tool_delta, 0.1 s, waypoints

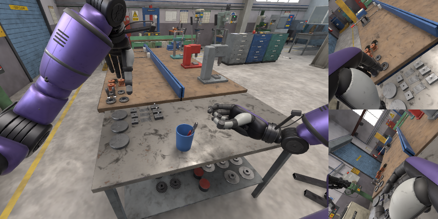R 224 396 538, -100 -1 -3, -3 7 100, 24, tips 29 47 196, 29 117 198, 11 76 130, -18 70 115, -38 69 104. L -181 272 657, 0 100 -1, 25 -1 -97, 168, tips 26 19 216, 37 -182 218, 7 -183 219, -22 -184 213, -49 -181 180. Camera 601, 0 56 83, 100 0 0

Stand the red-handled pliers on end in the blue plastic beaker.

R511499487503503499501t500499500i500500500m500500500r500500500l501500500 L501501501501500500500t500500500
